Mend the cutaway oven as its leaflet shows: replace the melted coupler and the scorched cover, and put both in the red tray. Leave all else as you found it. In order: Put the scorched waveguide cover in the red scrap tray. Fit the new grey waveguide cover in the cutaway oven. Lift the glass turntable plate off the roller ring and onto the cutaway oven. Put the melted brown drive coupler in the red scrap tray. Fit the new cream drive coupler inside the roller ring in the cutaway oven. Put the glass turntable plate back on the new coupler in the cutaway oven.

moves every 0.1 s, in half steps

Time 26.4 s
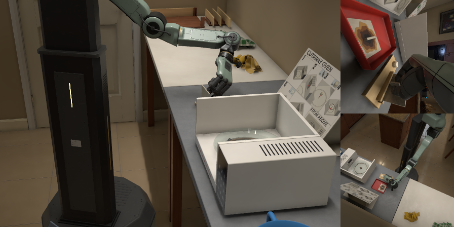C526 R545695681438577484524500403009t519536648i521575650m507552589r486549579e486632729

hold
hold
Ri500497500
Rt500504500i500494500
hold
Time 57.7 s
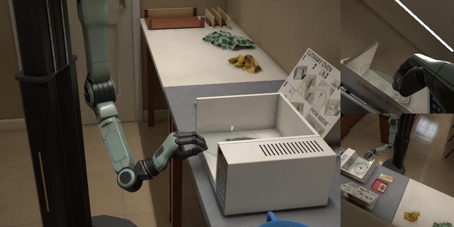C526 R527691573598512514511401506000t520549646i527568649m505569647r484571646e439662620

R502452499503500470500m501498500r501493497
R502438503503500475500
R506424506501500483500t503519493
R506412510502500487500r500495498
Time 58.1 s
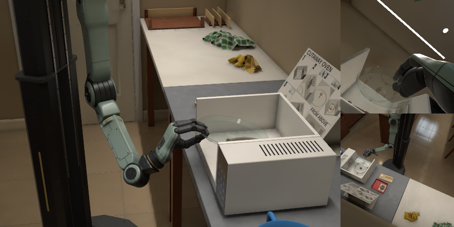C526 R529675574599496514495400505003t519547647i527569649m506567647r484570645e439662621

R505408511503500489500
R505410511501500490500
R505412511501500490500
R502432511501500490500
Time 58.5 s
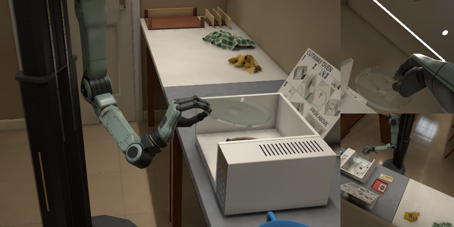C526 R530656576599493514492400505003t519546647i527569649m506567647r484570646e434662630

R500468507
hold
hold
R499496498
